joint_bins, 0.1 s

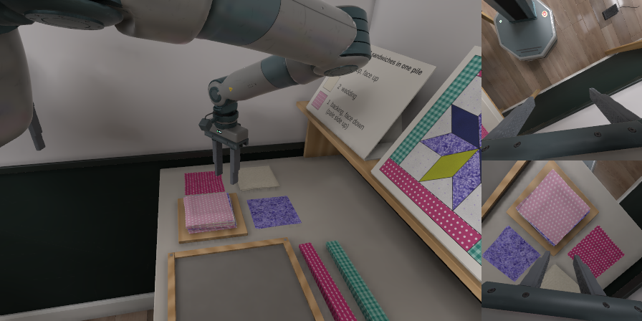R joints 70 45 -105 97 -109 64 -87, 558 -279 76, 0 0 -100, 57 83 0, 54. L joints 26 43 -34 128 55 -115 55, 443 277 193, 0 0 -100, 0 100 0, 128. Torso joints 858. Base. Camera -222 -438 598, 85 13 -51, 15 -99 1

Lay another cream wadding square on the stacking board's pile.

127 127 130 120 132 127 131 108 128 128 128 128 128 128 128 255 128 128 128 128
